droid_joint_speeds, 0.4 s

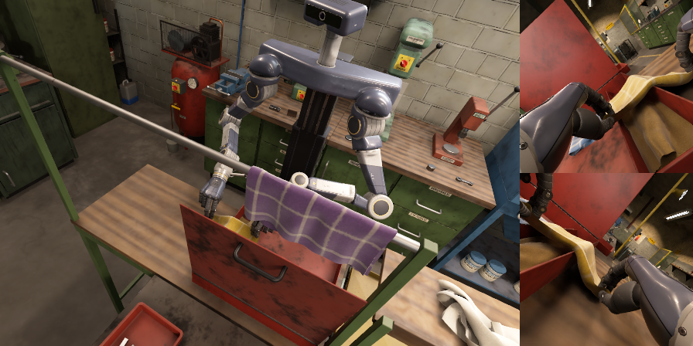R joints 107 32 -131 110 -17 -26 44, 478 -172 38, 51 9 -86, 84 15 52, 0, tips 16 41 123, 23 54 125, 6 55 124, -10 42 56, -22 42 51. L joints 47 39 -114 108 -30 -62 78, 478 20 69, 51 -10 -85, -84 18 -52, 0, tips 17 -42 123, 23 -56 125, 6 -54 124, -10 -43 56, -22 -42 51. Torso joints 619. Base. Camera 1052 180 873, -71 -24 -66, -44 89 15

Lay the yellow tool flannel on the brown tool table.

[-0.01, 0.22, -0.25, 0.06, -0.64, -0.03, 0.77, 1.00, 0.000, 0.000, 0.000, 0.000, 0.000, 0.000, 0.000, 0.000, 0.000, 0.000, 0.000, 0.000, 0.000, 0.000, 0.000, 0.11, -0.03, -0.21, 0.09, -0.14, -0.08, 0.08, 0.99, 0.000, 0.000, 0.000, 0.000, 0.000, 0.000, 0.000, 0.000, 0.000, 0.000, 0.000, 0.000, 0.000, 0.000, 0.000, -0.002, 0.000, 0.000, 0.000]
